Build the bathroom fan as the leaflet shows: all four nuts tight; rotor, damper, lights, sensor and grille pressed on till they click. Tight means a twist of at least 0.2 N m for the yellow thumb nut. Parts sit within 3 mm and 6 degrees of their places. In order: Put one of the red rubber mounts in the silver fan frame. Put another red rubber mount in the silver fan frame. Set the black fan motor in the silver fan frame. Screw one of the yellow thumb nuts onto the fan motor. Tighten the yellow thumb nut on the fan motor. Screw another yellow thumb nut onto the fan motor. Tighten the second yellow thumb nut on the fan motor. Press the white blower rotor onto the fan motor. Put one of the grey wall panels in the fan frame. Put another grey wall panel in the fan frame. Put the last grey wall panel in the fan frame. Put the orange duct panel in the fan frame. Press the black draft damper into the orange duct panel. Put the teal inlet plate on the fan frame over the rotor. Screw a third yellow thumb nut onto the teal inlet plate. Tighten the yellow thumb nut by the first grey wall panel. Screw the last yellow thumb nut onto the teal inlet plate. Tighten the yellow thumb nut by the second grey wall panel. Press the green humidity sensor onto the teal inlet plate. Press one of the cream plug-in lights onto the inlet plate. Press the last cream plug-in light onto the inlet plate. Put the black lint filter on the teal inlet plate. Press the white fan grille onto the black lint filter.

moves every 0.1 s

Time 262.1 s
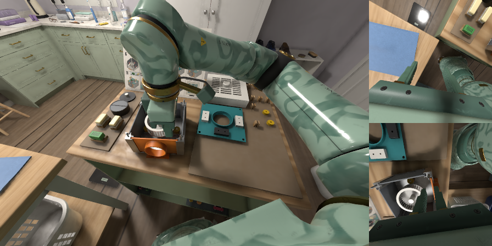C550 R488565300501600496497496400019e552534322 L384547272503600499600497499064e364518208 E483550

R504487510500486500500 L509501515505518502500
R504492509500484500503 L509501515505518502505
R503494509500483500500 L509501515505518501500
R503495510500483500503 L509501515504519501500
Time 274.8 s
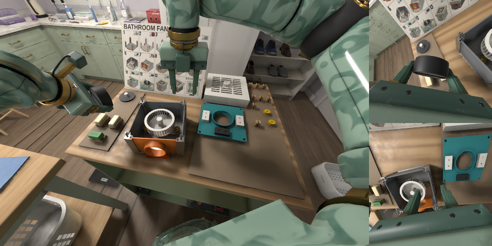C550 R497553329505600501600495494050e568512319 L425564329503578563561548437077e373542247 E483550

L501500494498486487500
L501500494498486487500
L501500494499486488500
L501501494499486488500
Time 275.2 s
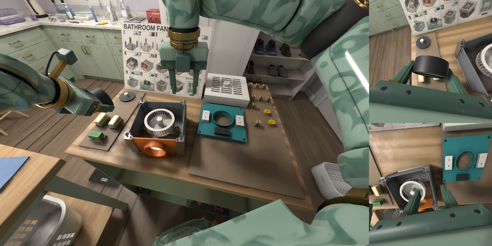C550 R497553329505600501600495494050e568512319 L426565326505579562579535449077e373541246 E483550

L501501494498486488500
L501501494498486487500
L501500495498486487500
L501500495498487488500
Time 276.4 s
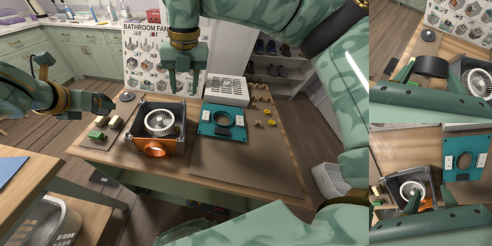C550 R497553329505600501600495494050e568512319 L429566321509579561599499487077e372541245 E483550

B490500500
B476500500
B462500500
B456500500
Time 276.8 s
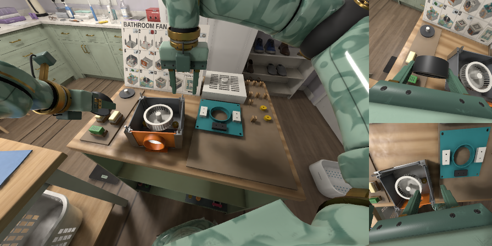C550 R497553329505600500600495494050e568512318 L429566321509579561599499487077e372541244 E483550

B460500500
B472500500
hold
hold
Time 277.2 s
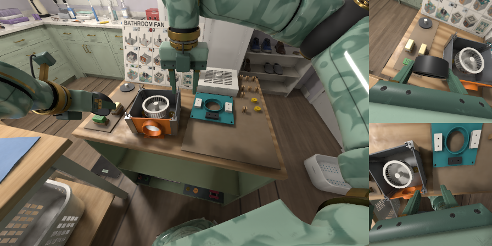C550 R497553329504600501600496494050e567512319 L429566321509578561599499487077e372542245 E483550

hold
hold
hold
hold
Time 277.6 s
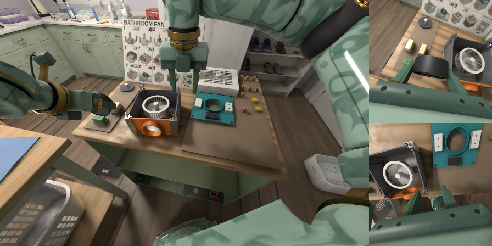C550 R497553329505600501600495494050e568512319 L429566321509579561599499487077e372541245 E483550

hold
hold
hold
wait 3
R498500499500500500504 L502500497
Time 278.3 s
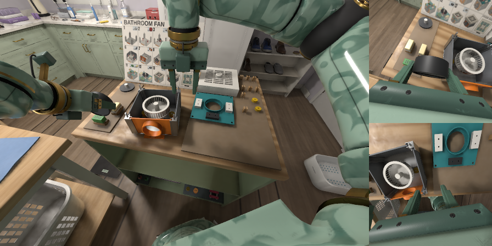C550 R497553329505600501600495494050e568512319 L429566321509579561599499487077e372541245 E483550

R494502498500500500506 L504500494
R488505497 L507501488
R484507496501500500504 L510502483
R481508495 L514504478500499501500
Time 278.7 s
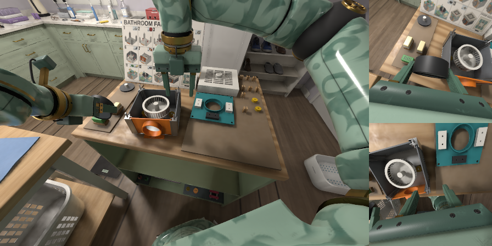C550 R493555328505600501600495494060e564513319 L432567316509579561599499487077e372541244 E483550

R479509495501500500505 L518506477
R479510496 L522508479
R480510496501500500504 L524510482
R481510496 L526511487
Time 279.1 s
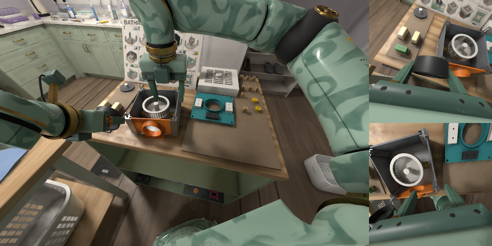C550 R484559326505600502600495494069e555515320 L440570308507579561599500488077e374541247 E483550

R480510495501500501505 L528512491
R480510496501501501500 L529513494
R480508497501501500504 L529512496
R480508496501500500500 L529512497
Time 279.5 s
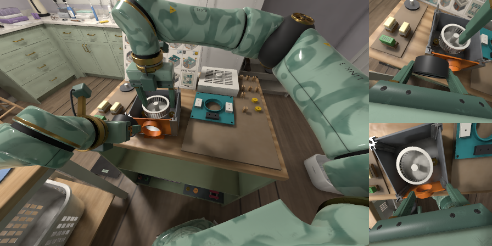C550 R475564325505600503600495493078e547518320 L452576305507579561599500488077e381543258 E483550

R482508495 L528514497
R487507496 L527517497
R491504498501500500500 L524519498
L519519497
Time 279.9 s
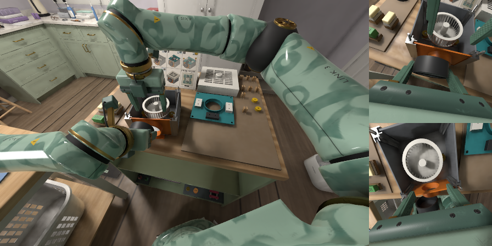C550 R469567324505600504600495493078e541519319 L463583304507579561599500488077e390548267 E483550

R499500499501500501505 L513518497
R500499499 L508513498
R500499499500500500497 L505508499
L502503500
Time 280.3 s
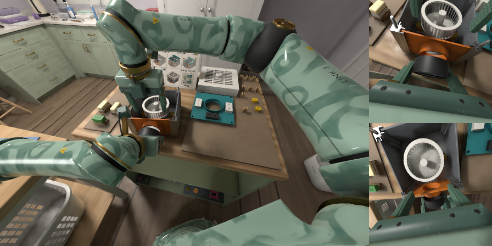C550 R469567323505600504600496493080e541519319 L467589304507579561599500488077e394552268 E483550

hold
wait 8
L500499501
L500499502501499500500
L500499503
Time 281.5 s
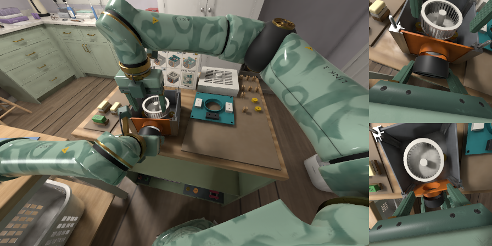C550 R469567323505600504600495493080e541519319 L468589304507579561599500488077e394552268 E483550

L501499503
L501499503
L501499503
L500499502
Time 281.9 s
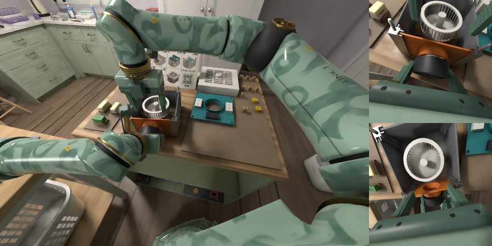C550 R469567323505600504600495493080e541519319 L468589306507578562599500489077e395552269 E483550

hold
hold
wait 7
L501499500
hold
